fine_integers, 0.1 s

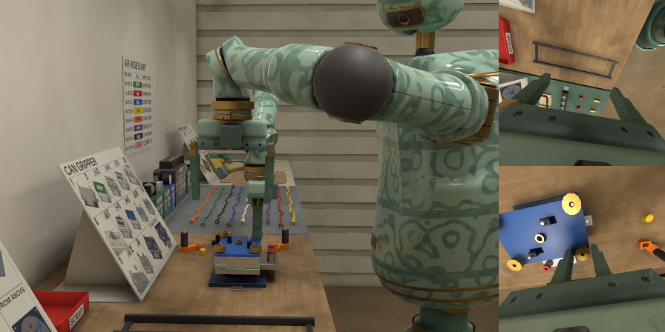R 402 -78 89, 1 0 -100, 8 -100 0, 32. L 423 254 233, 1 1 -100, -100 -3 -1, 108. Base. Camera 324 1140 384, 8 -99 -12, -100 -8 0
40202,-7764,8874,-31351,-1209,-188,3224,42276,25398,23267,-22463,21715,51,10785,0,0,0

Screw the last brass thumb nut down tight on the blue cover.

40254,-7766,8819,-30293,-8390,-108,3224,42274,25394,23271,-22462,21716,48,10786,3,2,0
